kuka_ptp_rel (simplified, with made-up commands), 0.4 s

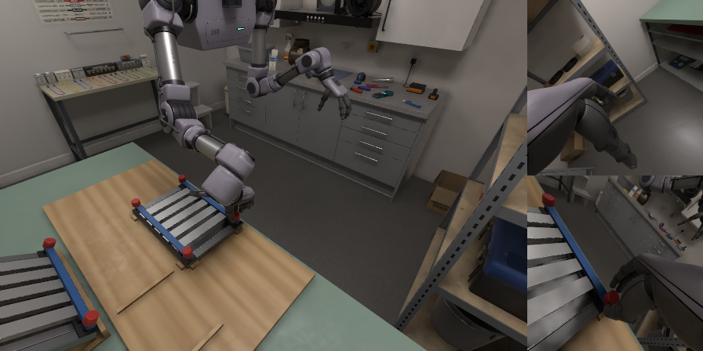R joints 24 18 69 49 -113 -116, 443 -336 74, 0 1 -100, -47 88 1, 31, tips 15 24 125, 23 70 125, 5 70 125, -11 40 66, -27 38 59. L joints -5 -4 131 -3 -89 -2, 410 260 214, 0 0 -100, -100 0 0, 96, tips 15 12 123, 26 -105 124, 5 -106 125, -16 -106 122, -40 -102 103. Torso joints 655. Base. Camera 870 -701 634, -53 61 -60, 75 66 2

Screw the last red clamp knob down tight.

R: PTP_REL {A1 -11.36, A2 6.22, A3 14.23, A4 11.04, A5 18.70, A6 30.75}
R: GRIP(20.9)
R: SET_thumb({thumb_x 0.9, thumb_y 0.7, thumb_z 0.1})
R: SET_index({index_x -0.5, index_y -7.0, index_z 0.0})
R: SET_middle({middle_x 0.0, middle_y -7.0, middle_z 0.1})
L: PTP_REL {A1 0.00, A2 0.14, A3 0.02, A4 0.08, A5 -0.02, A6 0.07}
